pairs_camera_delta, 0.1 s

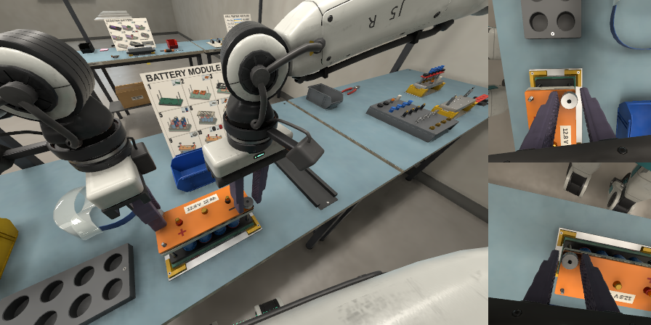R 8 82 347, 0 70 71, -85 37 -37, 33. L -179 106 328, 0 70 71, -58 -58 57, 34. Base. Camera 426, 0 -70 -71

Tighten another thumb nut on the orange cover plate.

R: position x=+0 y=+0 z=+0 rotation rx=+0.0 ry=-18.6 rz=-18.8 | L: position x=+0 y=-1 z=+1 rotation rx=+0.0 ry=-19.5 rz=-20.1 | base forward=+0 left=+0 turn_left=+0.0
